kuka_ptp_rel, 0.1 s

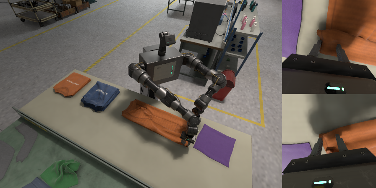R joints 82 -20 -142 23 -58 40 18, 646 -28 837, 0 0 -100, -76 -64 0, 43. L joints 93 12 -125 93 -52 0 -60, 523 116 837, 4 -6 -100, -77 -64 1, 49. Torso joints 763. Base. Camera 1028 -609 2016, -64 28 -72, 38 92 2

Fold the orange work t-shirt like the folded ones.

R: PTP_REL {A1 0.20, A2 0.41, A3 1.78, A4 0.69, A5 -0.98, A6 -1.56, A7 -0.81}
R: GRIP(35.7)
L: PTP_REL {A1 0.02, A2 0.05, A3 0.05, A4 0.35, A5 -0.06, A6 -0.21, A7 0.22}
L: GRIP(43.3)
